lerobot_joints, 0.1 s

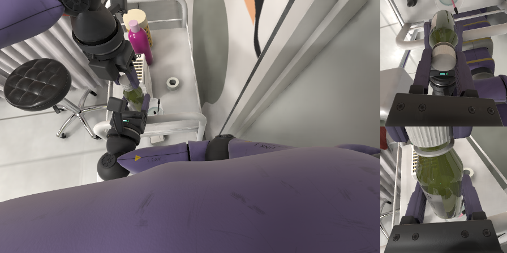R joints 31 -12 -87 78 -55 -102 91, 338 89 893, 95 -25 -17, -25 -97 0, 42. L joints 88 38 -82 112 86 -95 51, 336 89 969, 0 0 -100, -38 -93 0, 29. Torso joints 368. Camera 98 -7 1263, 35 -6 -93, -17 -99 0
{"right_j1.pos": 30.7, "right_j2.pos": -11.6, "right_j3.pos": -86.9, "right_j4.pos": 78.2, "right_j5.pos": -55.1, "right_j6.pos": -101.8, "right_j7.pos": 91.1, "right_grip.pos": 62, "left_j1.pos": 88.4, "left_j2.pos": 38.4, "left_j3.pos": -82.4, "left_j4.pos": 112.3, "left_j5.pos": 86.5, "left_j6.pos": -95.3, "left_j7.pos": 51.2, "left_grip.pos": 42, "t1.pos": 367.5}

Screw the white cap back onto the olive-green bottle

{"right_j1.pos": 30.7, "right_j2.pos": -11.6, "right_j3.pos": -86.9, "right_j4.pos": 78.2, "right_j5.pos": -55.0, "right_j6.pos": -101.8, "right_j7.pos": 90.9, "right_grip.pos": 47, "left_j1.pos": 88.3, "left_j2.pos": 38.4, "left_j3.pos": -82.5, "left_j4.pos": 112.2, "left_j5.pos": 86.4, "left_j6.pos": -95.2, "left_j7.pos": 45.1, "left_grip.pos": 0, "t1.pos": 367.5}
